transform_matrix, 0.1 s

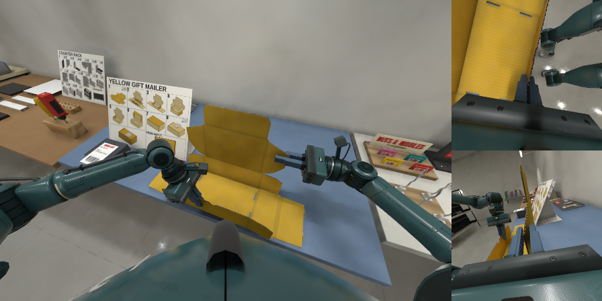R 442 -161 184, 33 94 -1, 94 -33 -1, 13. L 362 83 59, -14 -39 -91, -94 35 0, 3. Base. Head 0 45. Camera 111 0 540, 71 0 -71, 0 -100 0
right matrix: 0.016 0.943 0.331 0.442 0.004 -0.331 0.944 -0.161 1.000 -0.014 -0.009 0.184; gripper: 0.013
left matrix: -0.315 -0.938 -0.144 0.362 -0.855 0.346 -0.385 0.083 0.411 0.002 -0.912 0.059; gripper: 0.003
base: 0.000 0.000 0.000
head: -0.001 0.784

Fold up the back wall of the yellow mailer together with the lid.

right matrix: 0.016 0.944 0.328 0.442 -0.003 -0.328 0.945 -0.161 1.000 -0.016 -0.003 0.184; gripper: 0.015
left matrix: -0.305 -0.943 -0.135 0.363 -0.860 0.333 -0.386 0.083 0.409 -0.002 -0.913 0.058; gripper: 0.000
head: -0.003 0.784
